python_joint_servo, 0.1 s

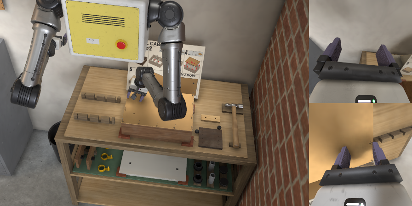R joints -36 10 -26 118 7 -75 25, 127 -89 148, 1 27 -96, 0 96 27, 60. L joints -54 7 19 140 36 -12 158, 249 342 392, 97 5 -22, 3 -100 -8, 94. Torso joints 611. Base. Camera -1106 -267 1416, 69 4 -73, 11 -99 5
right.servo_j([-0.623, 0.176, -0.448, 2.061, 0.123, -1.301, 0.429])
right.gripper.move(0.060)
left.servo_j([-0.940, 0.119, 0.323, 2.451, 0.628, -0.207, 2.750])
left.gripper.move(0.094)
torso.move(0.611)
base.move(0.000, 0.000, 0.000)

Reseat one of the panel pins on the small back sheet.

right.servo_j([-0.626, 0.179, -0.449, 2.076, 0.131, -1.310, 0.428])
